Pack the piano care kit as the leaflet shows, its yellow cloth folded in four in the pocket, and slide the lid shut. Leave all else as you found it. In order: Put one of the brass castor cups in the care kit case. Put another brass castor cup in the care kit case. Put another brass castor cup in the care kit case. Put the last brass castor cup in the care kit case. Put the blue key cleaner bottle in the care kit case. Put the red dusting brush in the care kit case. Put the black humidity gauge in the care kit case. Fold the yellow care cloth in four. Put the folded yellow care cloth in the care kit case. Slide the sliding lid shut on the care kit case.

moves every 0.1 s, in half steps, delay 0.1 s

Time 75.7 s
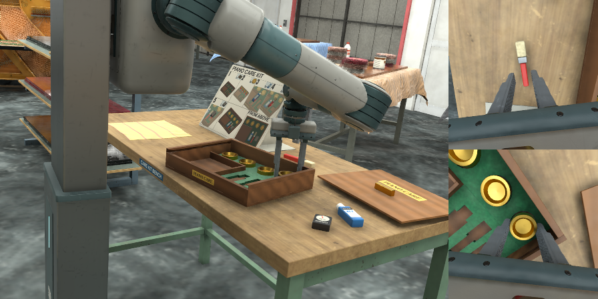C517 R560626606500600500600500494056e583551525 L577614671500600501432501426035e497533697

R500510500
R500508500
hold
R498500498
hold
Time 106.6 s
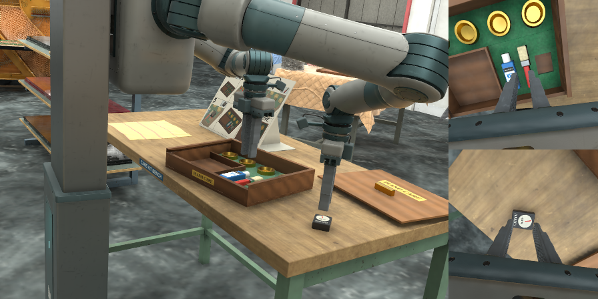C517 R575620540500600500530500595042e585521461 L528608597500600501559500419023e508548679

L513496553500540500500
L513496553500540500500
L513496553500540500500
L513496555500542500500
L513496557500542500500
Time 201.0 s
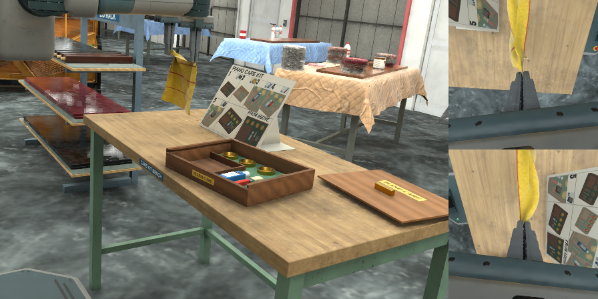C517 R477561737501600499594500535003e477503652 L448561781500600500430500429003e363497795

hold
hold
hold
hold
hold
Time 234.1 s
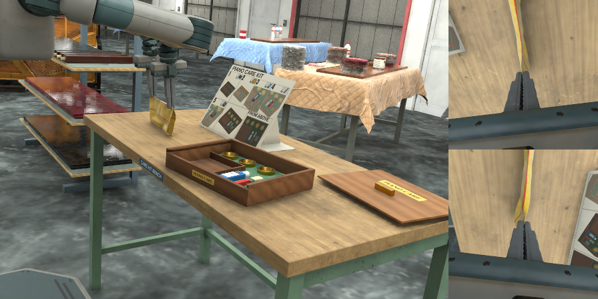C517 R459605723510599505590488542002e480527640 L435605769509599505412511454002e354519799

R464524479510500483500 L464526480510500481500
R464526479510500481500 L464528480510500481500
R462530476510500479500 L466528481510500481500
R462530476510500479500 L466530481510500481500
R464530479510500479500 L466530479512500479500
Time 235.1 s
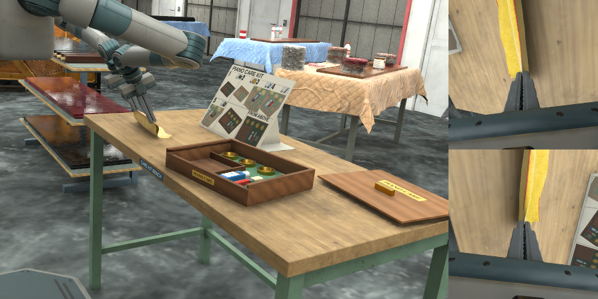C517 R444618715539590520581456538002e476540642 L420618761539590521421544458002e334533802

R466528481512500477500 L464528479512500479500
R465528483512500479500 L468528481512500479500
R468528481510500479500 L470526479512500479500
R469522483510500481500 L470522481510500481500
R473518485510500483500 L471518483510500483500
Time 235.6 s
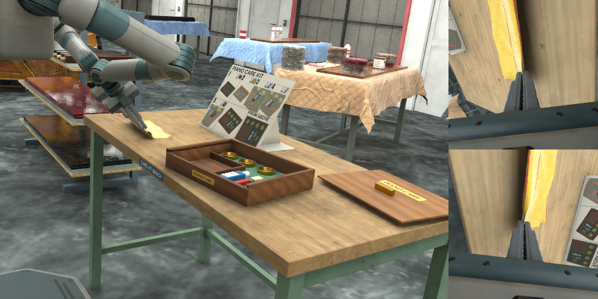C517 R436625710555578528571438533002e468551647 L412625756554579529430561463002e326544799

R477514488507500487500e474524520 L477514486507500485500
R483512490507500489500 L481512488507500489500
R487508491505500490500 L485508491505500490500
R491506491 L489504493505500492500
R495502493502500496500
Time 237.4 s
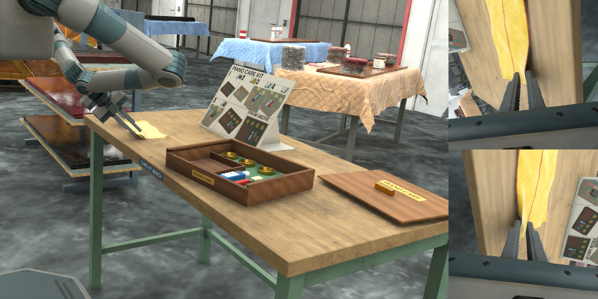C517 R430628708563570533564429529013e462558652 L406628754563571533438571467013e319552796

R475484486 L477484486
R473478485 L475478486
R475472486 L475472486
R479468486e496486520 L477466488
R485466489498500504500e504476516 L483464488498500504500
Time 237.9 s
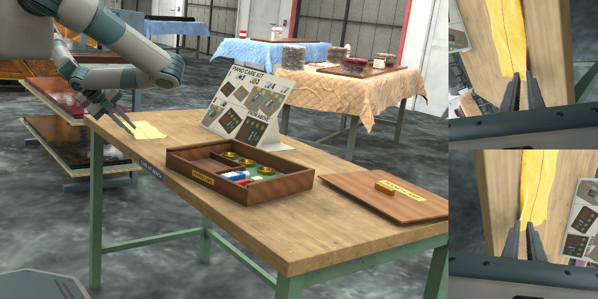C517 R425625705563570533564429529013e460559653 L402625751563571533438571467013e316552796

R491468491493500509500e513470507 L489466489495500510500
R498472496488500519500e527466490 L499472494490500519500
R506476499486498525500e542446486 L504478496485500527500
R512480499483498531500e550430483 L510480501483500533500
R514480501481496532500e553428475 L512480501483500535500
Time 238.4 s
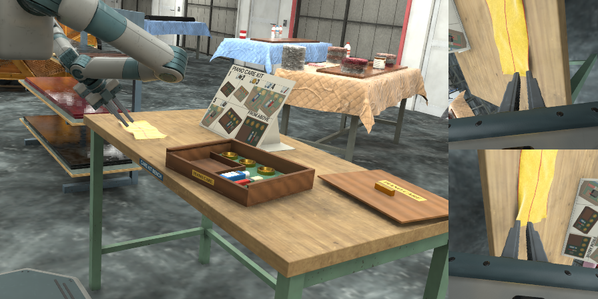C517 R424618704556578529570437533013e463553654 L400619750556578529431563464013e318546799

R512480501481496534500e547440466 L512480501483500535500
R512480501481496534500 L512480501483500533500e549440515
R514480503481498532500 L508480499483500533500
R514478505483496533500 L508480499483498533500
R515480511485490527500 L507482493483492527500
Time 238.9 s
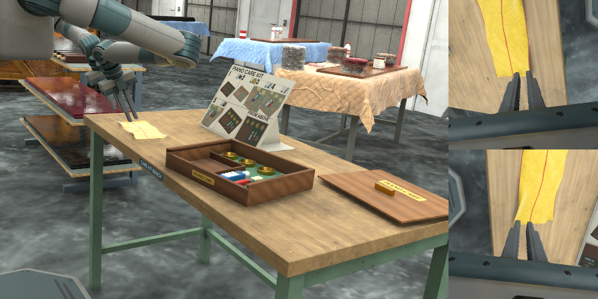C517 R426615705537591519581459542013e473540647 L402615751537591520420542458013e327534802

R519484516488482521500 L503484488486484521500
R520488520489474513500e514484481 L499486486489476515500
R522490522491470509500e509486487 L498488484491470511500
R522490526491468507500e509482493 L496490482491468507500
R526490527491468507500e508478497 L496490480491468507500
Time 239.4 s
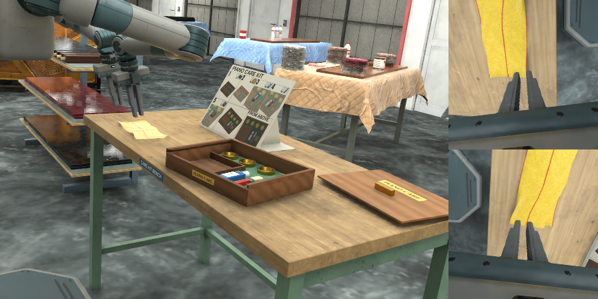C517 R431612709519598511580479557013e477535642 L403612749518598511420521444013e335530802

R524492526491468507500e506478501 L496492480491468507500
R524492526491468509500 L496490480491468509500
R524492524493468507500 L496490480491468507500
R524492524493468507500 L496492480491468507500
R524490524493468507500 L496492480491468507500
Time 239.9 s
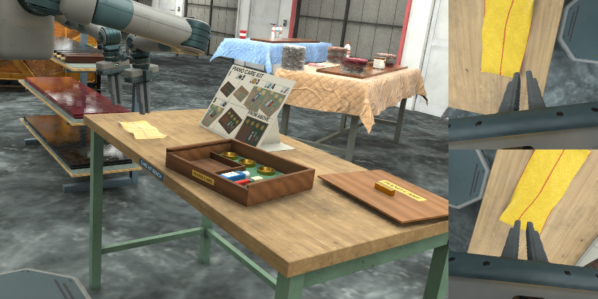C517 R436610715510599507564488576013e479530643 L403610745510599508435513425013e339531801

R524490526491468507500 L496490480491468509500
R524490526491468507500 L496490480491468509500
R522490524491468507500 L498490480491468507500
R520490524493468507500 L500492478491466507500
R518490524493466505500 L502494478493466505500
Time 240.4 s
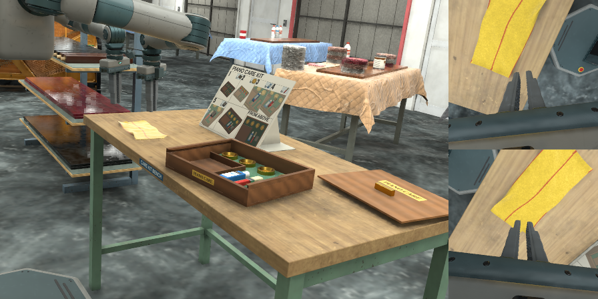C517 R441609721503600502545496589013e478526645 L402609742503600503455504411013e342532800

R513492527498466504500 L508494479496466504500
R509494529500464502500 L512498479498464502500
R505498529500464500500 L514498479500464500500
R503498528500464500500 L516500477500464500500
R501498528500464498500 L516498477500464500500e529508489
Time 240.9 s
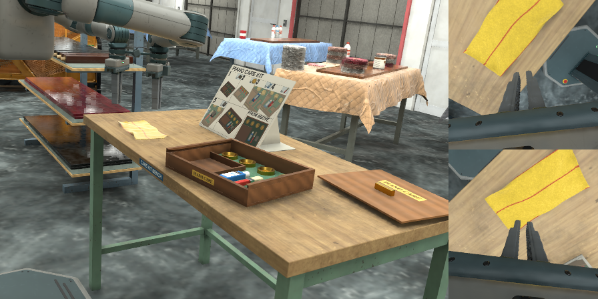C517 R444608728500600500520500598013e476525650 L404608737500600500480500402013e346534799

R501498528502464500500 L516498477500464500500
R501498528502462500500 L516498479500464500500
R501498528502464500500 L516498477500464500500
R501498528500464498500e483492527 L516498479500462500500
R501498528500464498500 L518498478500464500500
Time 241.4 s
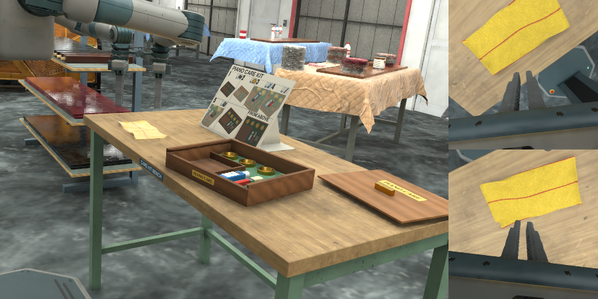C517 R445608735500600500492500600013e473524656 L407608733500600500507500400013e351537796

R501498528500464500500 L518498480500464500500
R502498526500464500500 L518500480500466500500
R500498524502468500500 L516500479502468500500
R500500520502472500500 L514500481502472500500
R500498516502476500500 L511498485500476500500
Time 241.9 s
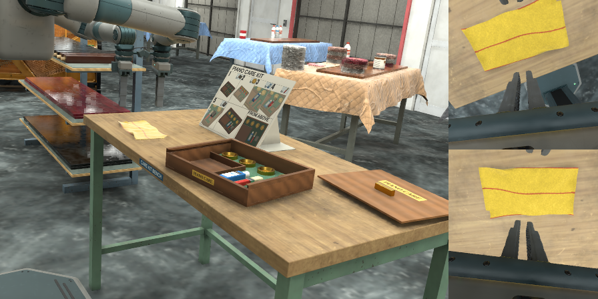C517 R445608741500600500466501594013e469523661 L411608729500600500534500406013e356540793

R499498512500482500500 L509498489500480498500
R499498508500488500500
R500498502
hold
hold
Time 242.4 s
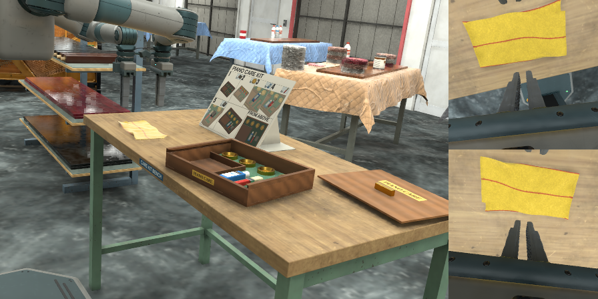C517 R445608744500600500454500589013e468523664 L413608728500600500546500411013e358541792

hold
hold
R498506498502500498540 L502506498500500500540
R496514498502500498540 L504514500500498500540
R492526497500498500540 L510524501500498502539
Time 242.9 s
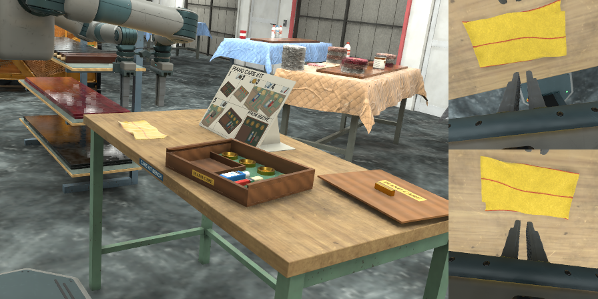C517 R445608744500600500454500589021e468523663 L413609728500600500545500411027e358541792

R490532495500498500515 L514532503
R488542497500498500500 L518538506500498500500
R490546497 L518542506
R488550497500498500500e485528509 L516544505500496500500
R488548495 L514546505
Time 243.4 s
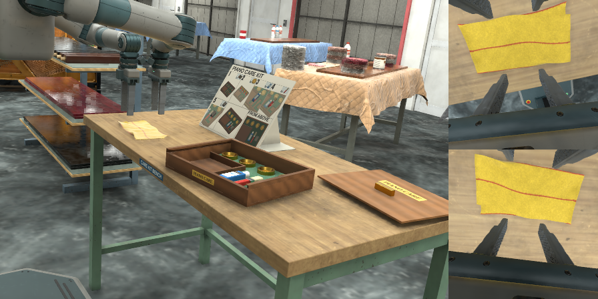C517 R444616744500600500453500588066e466528664 L416616729500600500547500412066e358545790

R492546495502498500500 L510546505
R494546495 L506544503
R498542496 L502540498
R498536498 L502536498e501512494
R498530498 L500528498
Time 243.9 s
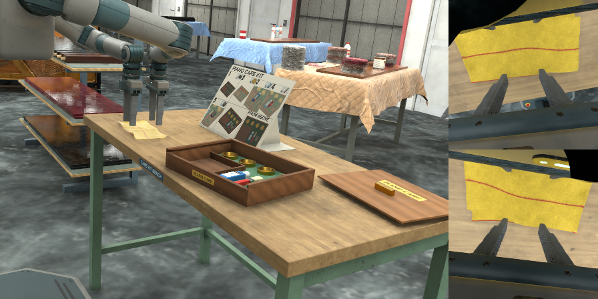C517 R442627744500600501452500588066e464534664 L418626730499600499548500412066e358550788

R498524498 L500522498
R500514496 L500512498
L500506498
hold
hold
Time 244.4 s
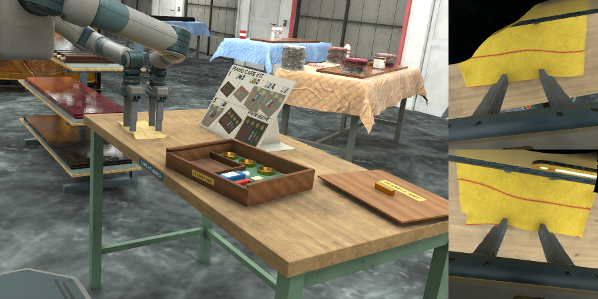C517 R442632744500600501452499588066e462537665 L419631730499600500548500412066e358551788

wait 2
R498500498 L498500496
R500504498 L498502496
R498506498 L500506496
R500506498 L500506498
R498506498 L500506498
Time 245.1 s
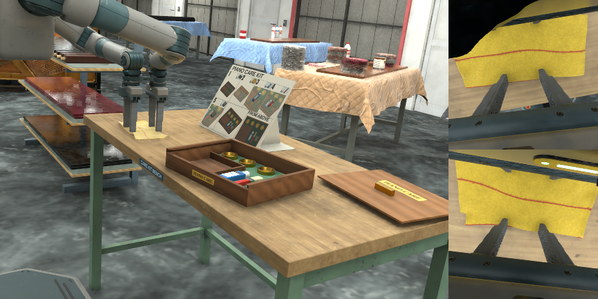C517 R442632744500600501452499588066e462538665 L419632730499600500548500412066e357552787

R498508498 L500506498
L500506498
R498506498 L500506498
hold
hold
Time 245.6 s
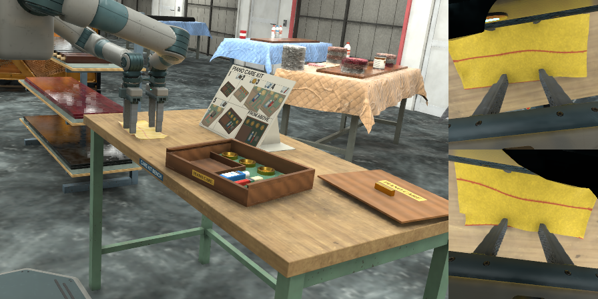C517 R442633744501600500452500588067e462538665 L419633730499600500548500412066e357552787

R498504498500500500497 L500506498500500500497
L500504498500500500497
R500506498500500500497 L498504498500500500497
hold
R500504496500500500497 L498504498500500500497
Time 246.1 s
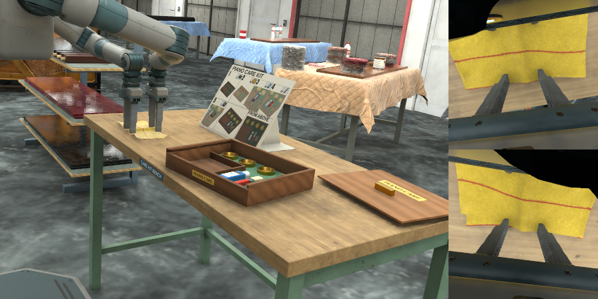C517 R442633744501600500452500588062e462538665 L419633730499600500548500412062e358552787

hold
R500504496500500500497 L498504498500500500497
hold
R500504496500500500497 L498504498500500500497
hold
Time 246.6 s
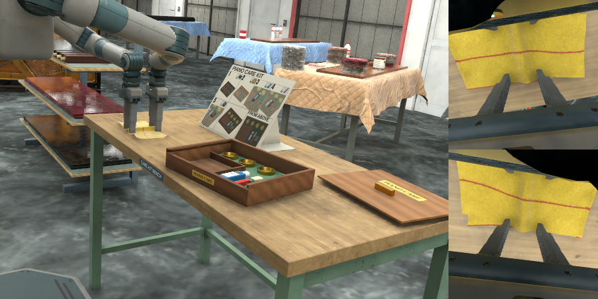C517 R442633744500600500452500588054e462538665 L419633730500600500548500412054e357553787

R500504496500500500497 L498504498500500500497
hold
R500506496500500500497 L500504498500500500497
hold
R500504496500500500497 L500506498500500500497
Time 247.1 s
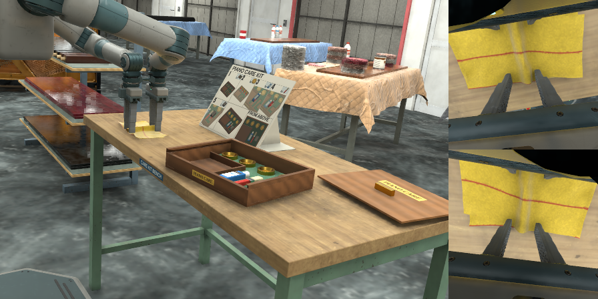C517 R442633744500600500452500588049e462538665 L419633730500600500548500412049e357553787

hold
R500506498500500500497 L498504500500500500497
hold
R498504498500500500497 L498504498500500500497
hold
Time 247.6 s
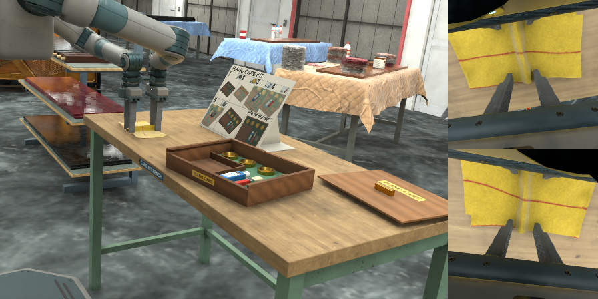C517 R442633744500600500452500588041e462538665 L419633730500600500548500412042e357553787

R500504496502500500497 L498504498500500502497
hold
R500506496500500500497 L498506498500500500497
hold
R498504498500500500497 L498504498500500500497
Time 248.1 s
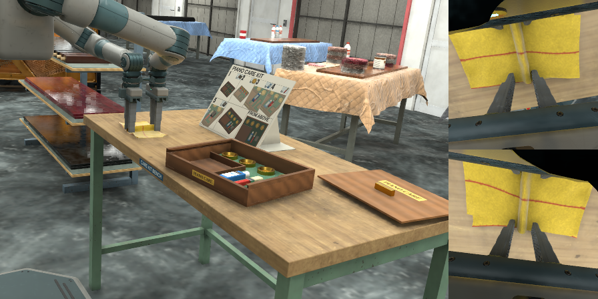C517 R442633744500600501452500588036e462538665 L419633730500600500548500412037e357553787

hold
R500504496500500500497 L500504498500500502497
R500506496
R500506496500500500497 L498506498500500500497
R500504496 L498504500
